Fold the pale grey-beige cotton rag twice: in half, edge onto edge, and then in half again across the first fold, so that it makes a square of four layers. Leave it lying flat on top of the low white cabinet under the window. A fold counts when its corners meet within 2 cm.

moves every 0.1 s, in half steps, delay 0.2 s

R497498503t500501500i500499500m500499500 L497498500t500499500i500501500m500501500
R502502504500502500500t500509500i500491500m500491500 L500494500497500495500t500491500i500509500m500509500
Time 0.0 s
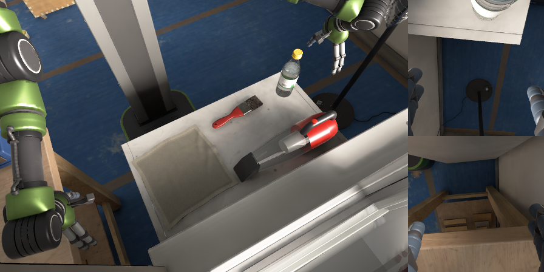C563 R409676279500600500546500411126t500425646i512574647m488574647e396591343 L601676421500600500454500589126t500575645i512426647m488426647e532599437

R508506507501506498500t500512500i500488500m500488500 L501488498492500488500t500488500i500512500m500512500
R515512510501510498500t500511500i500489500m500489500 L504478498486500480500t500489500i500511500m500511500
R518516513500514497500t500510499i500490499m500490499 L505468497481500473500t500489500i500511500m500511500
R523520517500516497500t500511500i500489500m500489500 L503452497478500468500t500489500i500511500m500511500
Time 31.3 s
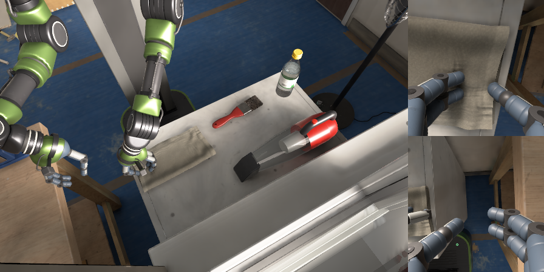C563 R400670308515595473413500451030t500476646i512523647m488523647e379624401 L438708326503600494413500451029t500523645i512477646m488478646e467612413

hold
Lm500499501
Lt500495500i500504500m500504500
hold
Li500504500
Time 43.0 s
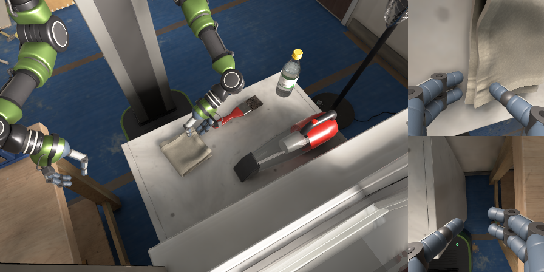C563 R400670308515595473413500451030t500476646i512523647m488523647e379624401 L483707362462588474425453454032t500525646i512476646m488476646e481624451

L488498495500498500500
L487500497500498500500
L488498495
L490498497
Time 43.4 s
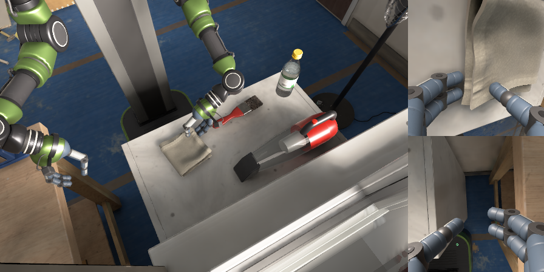C563 R400670308515595473413500451030t500476646i512523647m488523647e379624401 L482706361460588472426452453032t500525646i512476646m488476646e481624451

L490498497500498500500
hold
hold
hold
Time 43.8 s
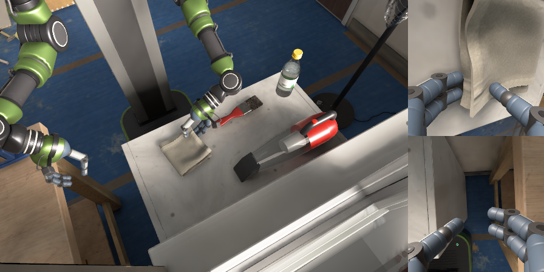C563 R400670308515595473413500451030t500476646i512523647m488523647e379624401 L480706360461588472426452453032t500525646i512476646m488476646e481624451

hold
L512498505497500500500
L525498508496498502500
L540496503493496508500
L548494491491496511500
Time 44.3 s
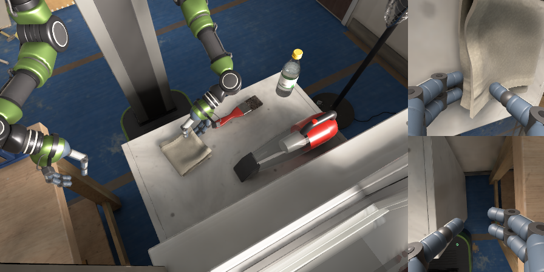C563 R400670308515595473413500451030t500476646i512523647m488523647e379624401 L481706361460587471427451453032t500525646i512476646m488476646e481624452

L551492475491496513500
L546494465490498515500
L542496457490498515500
L536498455490500512500
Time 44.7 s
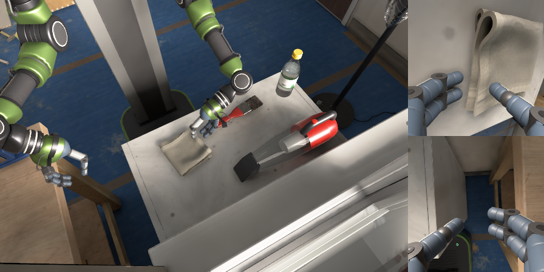C563 R400670308515595473413500451030t500476646i512523647m488523647e379624401 L489705357455582466432443454032t500525646i512476646m488476646e486623445

L531500458492500509500
L524500466493500508500
L515500479
L508498491
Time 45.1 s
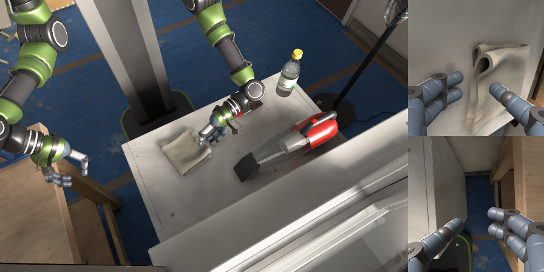C563 R400670308515595473413500451030t500476646i512523647m488523647e379624401 L495705350450577462436437457032t500525646i512476646m488476646e495619434

hold
L500498503500500500500
hold
hold
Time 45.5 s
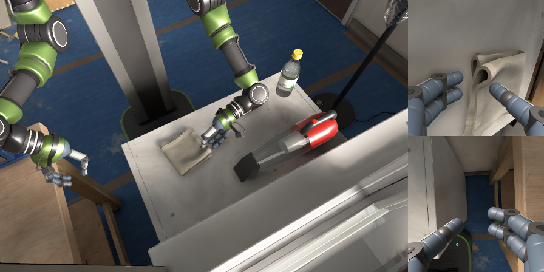C563 R400670308515595473413500451030t500476646i512523647m488523647e379624401 L496705348449577461436436457032t500525646i512476646m488476646e497618432

L503488497497500503500t500508500i500492500m500492500
L504480493496500507500t500512500i500488500m500488500
L506474487
L506476481
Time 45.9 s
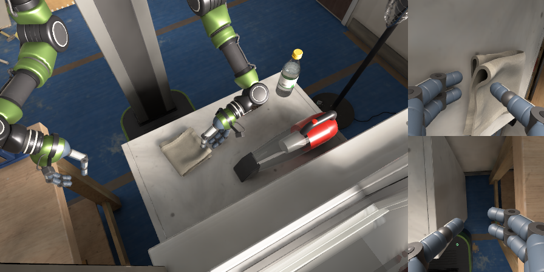C563 R400670308515595473413500451030t500476646i512523647m488523647e379624401 L496704348448575460437434458044t500531646i512470647m488470647e497618431

L507484477
L505494473
L502504473
L498508475
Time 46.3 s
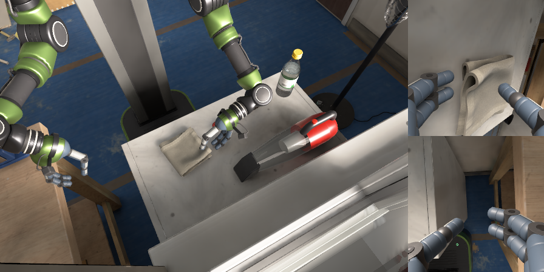C563 R400670308515595473413500451030t500476646i512523647m488523647e379624401 L497701344446574460439433458055t500537646i512464646m488464646e499616428

L493510481
L489508488
L487504491
L487502494
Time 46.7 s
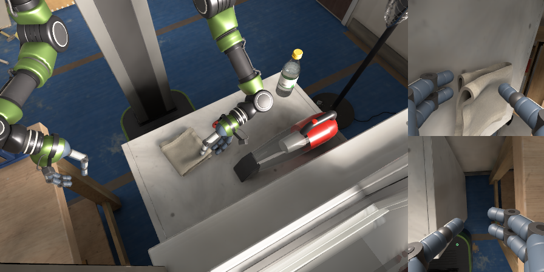C563 R400670308515595473413500451030t500476646i512523647m488523647e379624401 L497703340446574460439433458056t500537646i512464646m488464646e503612421

L487500497
L489498498
L491494498
L494490500
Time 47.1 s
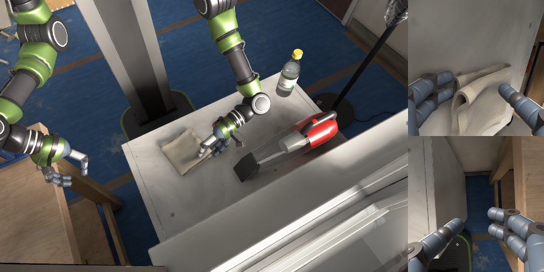C563 R400670308515595473413500451030t500476646i512523647m488523647e379624401 L495704339446574460439433458056t500537646i512464646m488464646e503612419

L496486502
L496484502
L494482500
L492482501
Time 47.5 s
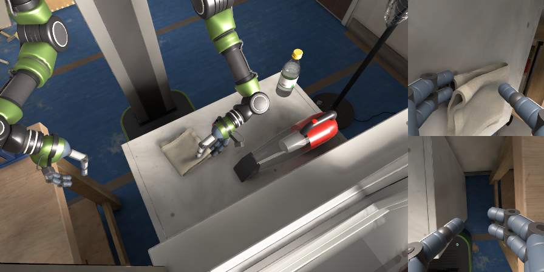C563 R400670308515595473413500451030t500476646i512523647m488523647e379624401 L494702339446574460439433458056t500537646i512464646m488464646e500614422

L489484501
L487488502
L487492502
L487496502
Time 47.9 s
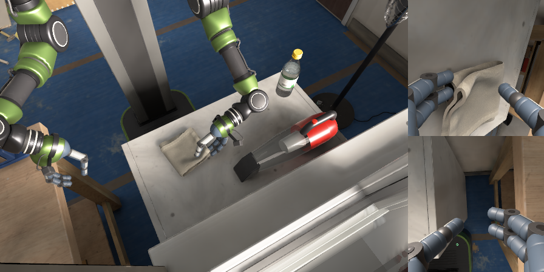C563 R400670308515595473413500451030t500476646i512523647m488523647e379624401 L492699338446574460438433458056t500537646i512464646m488464646e497616426

hold
hold
hold
hold
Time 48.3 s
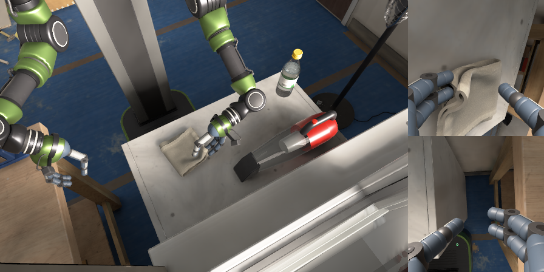C563 R400670308515595473413500451030t500476646i512523647m488523647e379624401 L491699338446574460439433458056t500537646i512464646m488464646e496617427

L506500505498504499500t500491500i500508500m500508500
L513500509498506499500t500488500i500512500m500512500
L522504511t500488500i500512500m500512500
L527506515t500492498i500506499m500506499
L527506521501502498500t500497500i500502500m500502500
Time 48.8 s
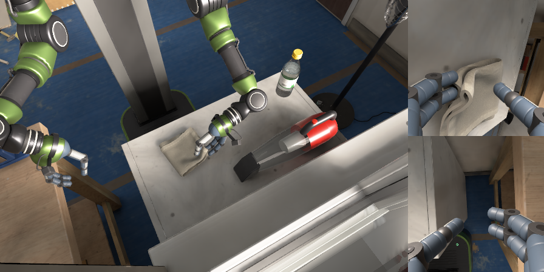C563 R400670308515595473413500451030t500476646i512523647m488523647e379624401 L492699339446574461437433460036t500527646i512474647m488474646e498616426

L523504528503500497500t500492498i500505499m500505499
L510504538506500490500t500485495i500512497m500512497
L494502547510500485500t500497500i500502500m500502500
L477504554514500478500t500506502i500497501m500497501
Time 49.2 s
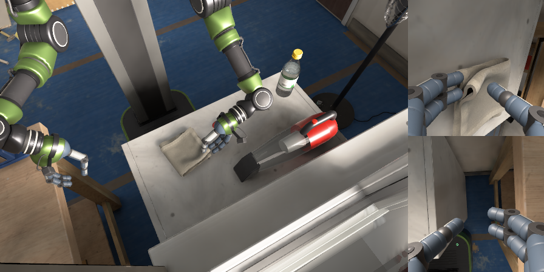C563 R400670308515595473413500451030t500476646i512523647m488523647e379624401 L497701343447576462436435459021t500518644i512480645m488480645e499616428

L466506555517500475500t500510503m500494502
L461512548517498475500
L463516540514498478500
L471518528512498484500
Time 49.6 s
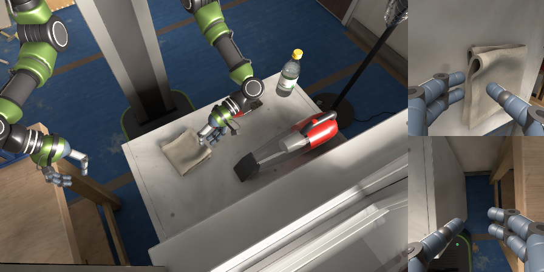C563 R400670309515595473413500451030t500476646i512523647m488523647e379624401 L492702352458585469428448454028t500523645i512478646m488477646e488622441

L480518517508500488500
L488516508
L492512503503500497500
L495506503501500498500
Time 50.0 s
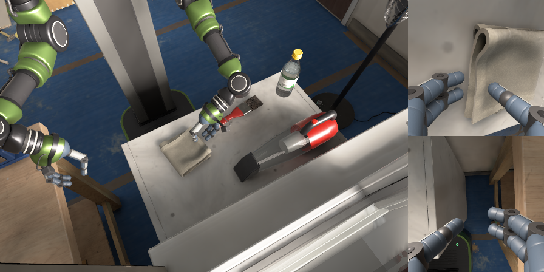C563 R400670308515595473413500451030t500476646i512523647m488523647e379624401 L488706356466590474424457451029t500524645i512477646m488477646e484623446

hold
L499500502
hold
hold
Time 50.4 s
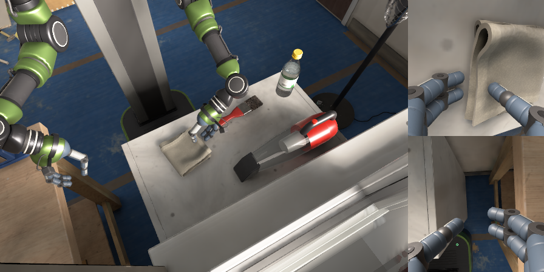C563 R400670308515595473413500451030t500476646i512523647m488523647e379624401 L488707356466591474424458451029t500524645i512477646m488477646e484623446

hold
L497498500499500502500
L494498498497502503500
L491498495
L491498495497500503500
L490496497501500498500
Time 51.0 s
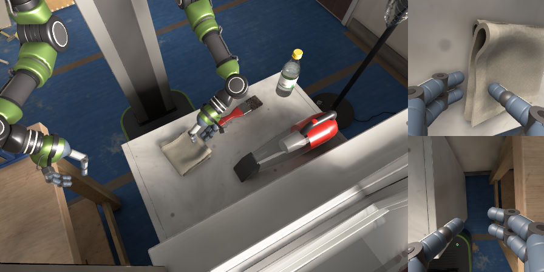C563 R400670308515595473413500451030t500476646i512523647m488523647e379624401 L487706355465590474424456452029t500524645i512477646m488477646e484623445

L491494498508500491500
L490490497513500482500
L490488497515500476500
L488488495517498475500
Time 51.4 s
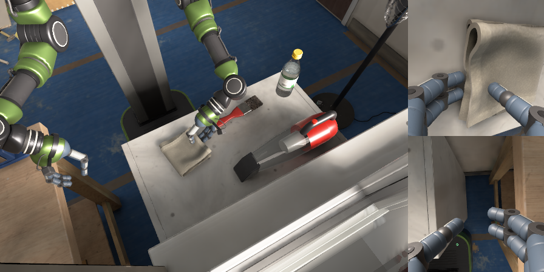C563 R400670308515595473413500451030t500476646i512523647m488523647e379624401 L486706354469592477423461450029t500524645i512477646m488477646e483623446

L490488494515498476500
L490492494513498479500
L491494495510500482500
L494496498508500488500
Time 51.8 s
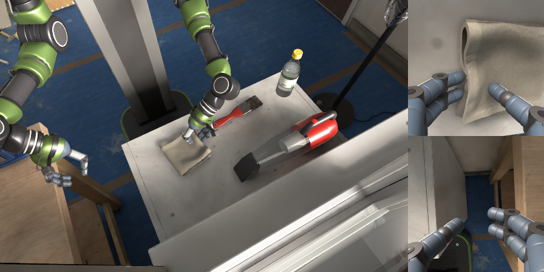C563 R400670308515595473413500451030t500476646i512523647m488523647e379624401 L484704353482597485419477447029t500524645i512477646m488477646e481623447

L497496500
hold
hold
hold
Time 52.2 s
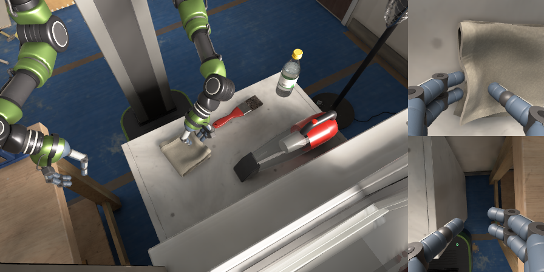C563 R400670308515595473413500451030t500476646i512523647m488523647e379624401 L484704353487599488418483446029t500524645i512477646m488477646e481623447

L497502500504500493500t500495500i500504500m500505500
L494504498509500487500
L491506495511500481500i500505500m500505500
L490506497511500481500t500495500i500505500m500505500
L491504498510500485500i500505500m500505500
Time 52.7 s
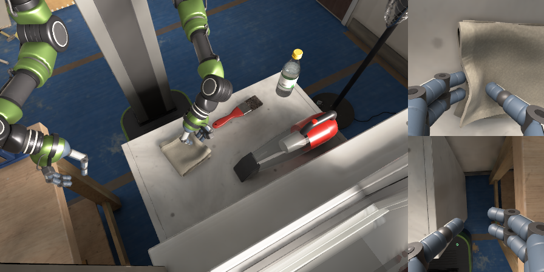C563 R400670308515595473413500451030t500476646i512523647m488523647e379624401 L483705352493599492417490445021t500519645i512480646m488481647e481623445

L493502496t500496500i500505500m500505500
L494502498t500495500i500505500m500505500
L496502499i500505500m500505500
L496500499t500495500i500505500m500505500
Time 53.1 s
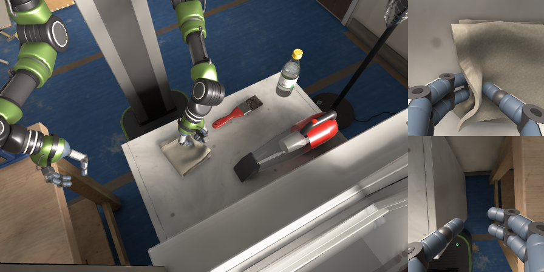C563 R400670308515595473413500451030t500476646i512523647m488523647e379624401 L482705352500600497416498445012t500515645i512486647m488486647e480623443

L496500499t500495500i500505500m500506500
Lt500495500i500505500m500506500
Lt500494500i500506500m500507500
Lt500498499i500507499m500508499
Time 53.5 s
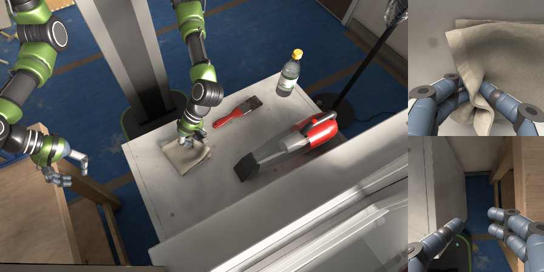C563 R400670308515595473413500451030t500476646i512523647m488523647e379624401 L481706351500600497416498445005t500512646i512490647m488490648e480623443

Li500508499m500509499
Li500508499m500504498
Li500506499m500505498
Lt500484493i500511494m500513493
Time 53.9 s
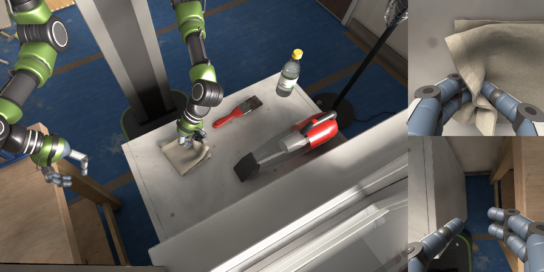C563 R400670308515595473413500451030t500476646i512523647m488523647e379624401 L481706351500600497416498445003t500514647i512493648m488493649e480623443

Lt500473486i500519489m500522489
Lt500466479i500525484m500528484
Li500525485
hold
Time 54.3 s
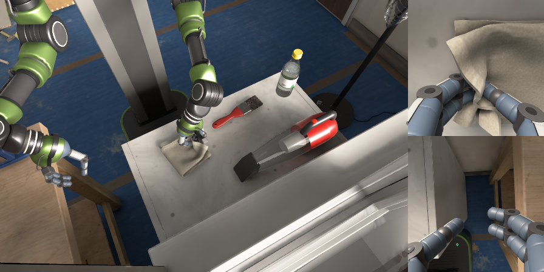C563 R400670308515595473413500451030t500476646i512523647m488523647e379624401 L481706351500600497416498445000t500511646i512495647m488495647e480623443

hold
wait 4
L497482500492500506500
L493464496485498514500
L484442491479498521500
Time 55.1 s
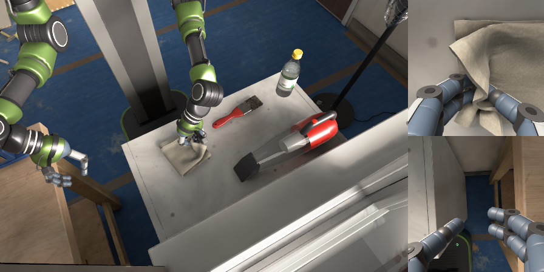C563 R400670308515595473413500451030t500476646i512523647m488523647e379624401 L481706351500600497416498445000t500511645i512495647m488495647e480623443

L476430485477498527500
L466426476475498532500
L455432467475498532500
L444444457480500530500i500524486
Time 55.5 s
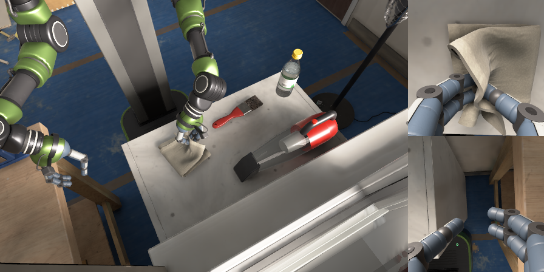C563 R400670308515595473413500451030t500476646i512523647m488523647e379624401 L478696349488598485418481446000t500511645i512495647m488495647e480624449

L438456455483500525500
L443468456486502519500
L452480464488500516500
L477496483488500516500
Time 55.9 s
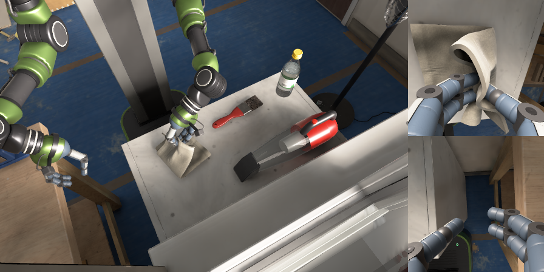C563 R400670308515595473413500451030t500476646i512523647m488523647e379624401 L469687341472593474423462448000t500511645i512495647m488496647e480623447

L503508505487500518500
L527522523485500521500
L539530534482500524500
L545540539479500527500
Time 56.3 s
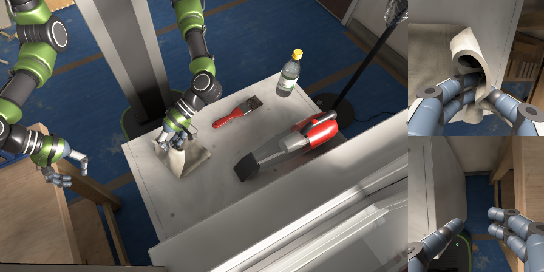C563 R400670308515595473413500451030t500476646i512523647m488523647e379624401 L465687339463587468427452452000t500511646i512495647m488496647e480623446

L550546540481500526500
L550550537483500523500
L544548535487500518500
L536542528491500513500
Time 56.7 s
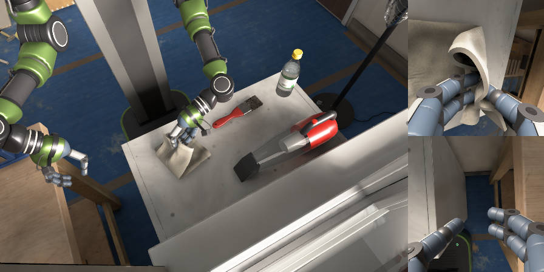C563 R400670309515595473413500451030t500476646i512523647m488523647e379624401 L472693344451577459435437458000t500511646i512495646m488496647e483623446

L527532523492500509500
L515520516496500505500
hold
L502502504
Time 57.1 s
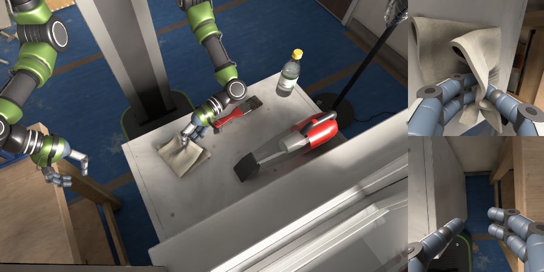C563 R400670308515595473413500451030t500476646i512523647m488523647e379624401 L478700349445570455441429462000t500511646i512495646m488496647e486622442

hold
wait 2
Lt500473484i500519489m500520488
Lt500489493i500503496m500504495
Lt500508499i500486500m500486500
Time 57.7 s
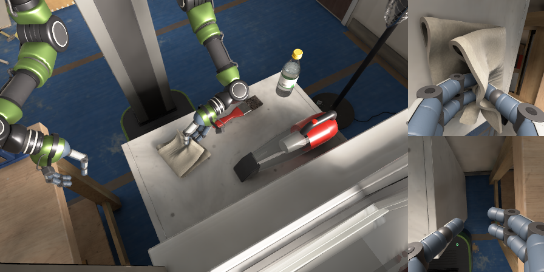C563 R400670308515595473413500451030t500476646i512523647m488523647e379624401 L479701349445570455441429462000t500512646i512495646m488496647e486622442

Lt500514500i500482500m500481500
L499498502t500516502i500481501m500480501
Lt500510501i500488500m500488500
Lt500503500i500496500m500496500
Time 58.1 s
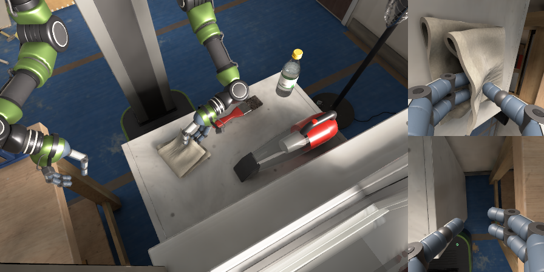C563 R400670308515595473413500451030t500476646i512523647m488523647e379624401 L479701349445570455441429462025t500522645i512480646m488480646e486622442

hold
L500496503t500499500
L502494504
L506490505
L509488508
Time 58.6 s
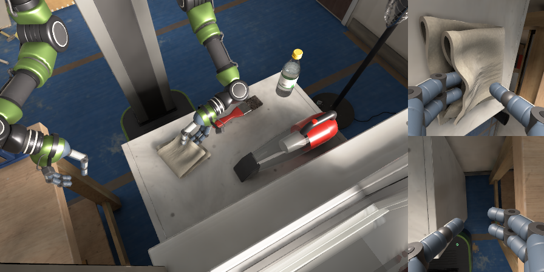C563 R400670308515595473413500451030t500476646i512523647m488523647e379624401 L479700349445570455441429462033t500525645i512476646m488475646e486622442

L514486512
L515486516
L521484518
L526480522
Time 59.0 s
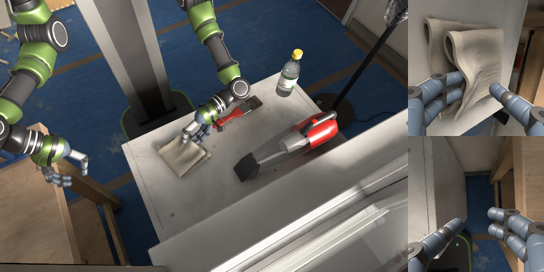C563 R400670308515595473413500451030t500476646i512523647m488523647e379624401 L480699350445570455441429462032t500525645i512476646m488476646e486623444

L527474523498500496500
L523468522498498490500
L523460520497496482500
L523454520495496475500
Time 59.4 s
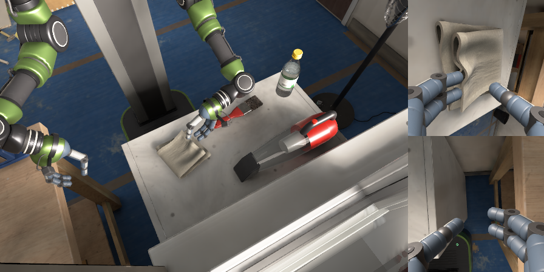C563 R400670308515595473413500451030t500476646i512523647m488523647e379624401 L484695354446571455440430462032t500525645i512476646m488476646e484623448

L521454510498494469500
L515460495506494466500
L508472475513492466500
L501484459519492466500
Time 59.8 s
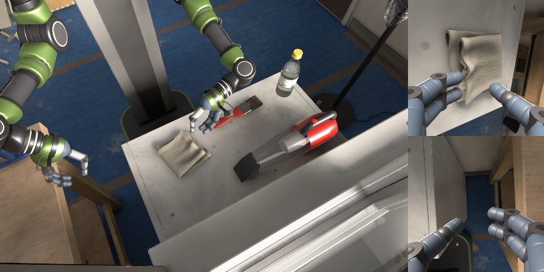C563 R400670309515595473413500451030t500476646i512523647m488523647e379624401 L488688356458577452431439461032t500525645i512476646m488476646e478624457

L496494449523492467500
L493498444525492468500
L490500447522492471500
L491500452519492474500
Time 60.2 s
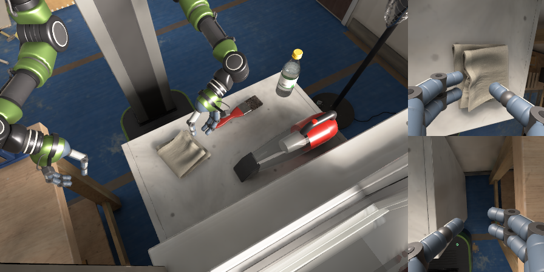C563 R400670308515595473413500451030t500476646i512523647m488523647e379624401 L489686349476589461423458452032t500525645i512476646m488476646e479624454

L493500459517494477500
L495500469513496482500
L497500479509498487500
hold
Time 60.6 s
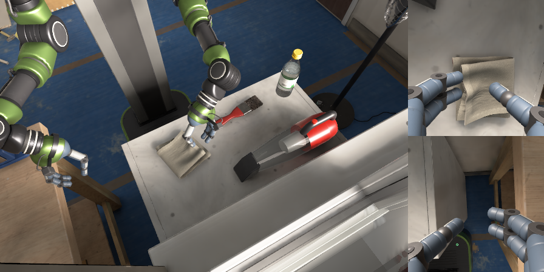C563 R400670308515595473413500451030t500476646i512523647m488523647e379624401 L488687341491595471420476445032t500525645i512476646m488476646e481623448

hold
hold
hold
L499500502500508497500
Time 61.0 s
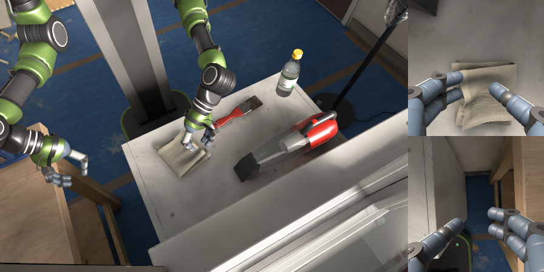C563 R400670308515595473413500451030t500476646i512523647m488523647e379624401 L488687339496596474419481444032t500525645i512476646m488476646e481623446

L499502502502518494500
L499504502503528490500
L500504500505536485500
L498506499506542484500
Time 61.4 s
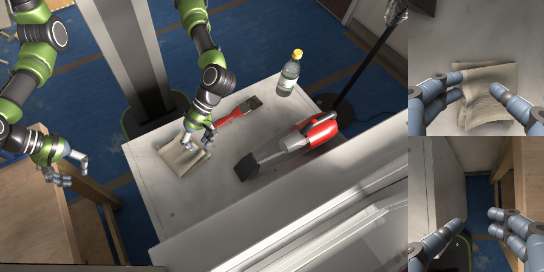C563 R400670308515595473413500451030t500476646i512523647m488523647e379624401 L488687339497597475415484450032t500525645i512476646m488476646e481623444

L497508500506544484500
L497508500507546485500
L497508500509546484500
L498506499510548485500
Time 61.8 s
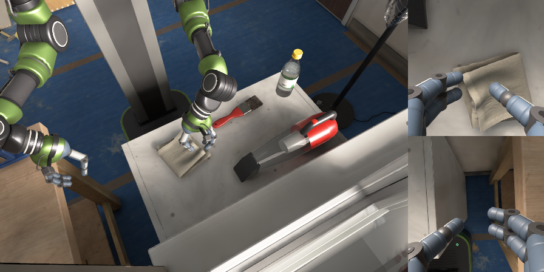C563 R400670308515595473413500451030t500476646i512523647m488523647e379624401 L488689339500598479404494472032t500525645i512476646m488476646e483622439

L497506500510548485500
L499506502509548487500
L499508502509548487500
L497508500510546488500
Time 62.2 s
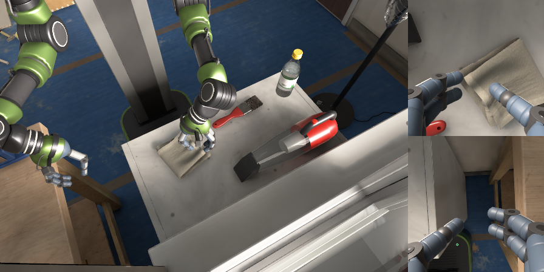C563 R400670308515595473413500451030t500476646i512523647m488523647e379624401 L488690339503599483400503500032t500525645i512476646m488476646e484620431

L497508500510546488500
L498506499512546489500
L497508500512548489500
L497508500512548489500
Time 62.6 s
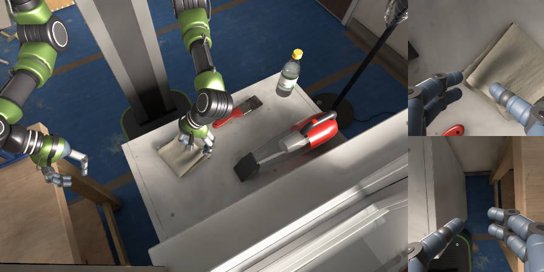C563 R400670308515595473413500451030t500476646i512523647m488523647e379624401 L487692339506599488404510527032t500525645i512476646m488476646e484617424

L497510500512548492500
L500520500513546498500
L500530497515544505500
L501538498513540509500
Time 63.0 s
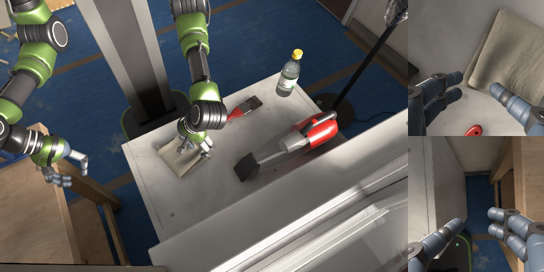C563 R400670308515595473413500451030t500476646i512523647m488523647e379624401 L487694338508599493416511554032t500525645i512476646m488476646e484613415

L501540498512534513500
L500540500509524511500
L502536501505514507500
L499526504
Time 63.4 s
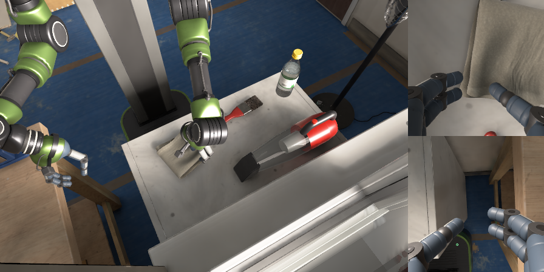C563 R400670308515595473413500451030t500476646i512523647m488523647e379624401 L487701338502600499429502570032t500525645i512476646m488476646e486604401

hold
hold
hold
hold
